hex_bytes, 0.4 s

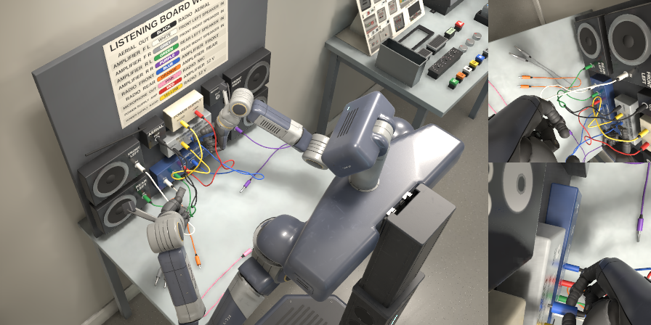R -133 1349 1132, -89 40 -23, 35 90 24, 1, tips 16 35 106, 19 56 109, 7 46 62, -10 43 55, -22 42 51. L -144 1166 804, 30 15 94, 38 -92 3, 12, tips 18 -28 106, 18 -67 108, 7 -44 74, -10 -40 66, -21 -39 59. Base. Camera 1571, 2 79 62, 100 -2 0

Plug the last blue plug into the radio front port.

8817DA838800800800FF28058217ED8097ED7ED8008008008008008008008008007FC8027FC800800800DFC800800800800800800800800800800800800800800800800800800
